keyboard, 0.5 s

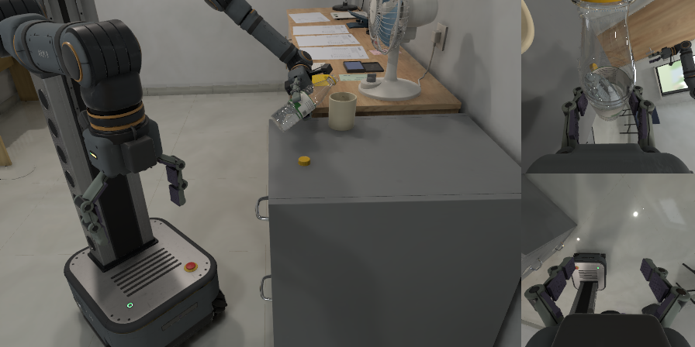R -177 343 448, 0 100 0, -72 0 -69, 106. L 97 439 1072, -5 24 -97, -44 -87 -19, 57. Camera 536, -2 52 85, 100 4 0

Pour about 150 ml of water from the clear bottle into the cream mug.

R> f1 w2 l1 x20 L> a16 r10 s37 i4 e2 l15 x9
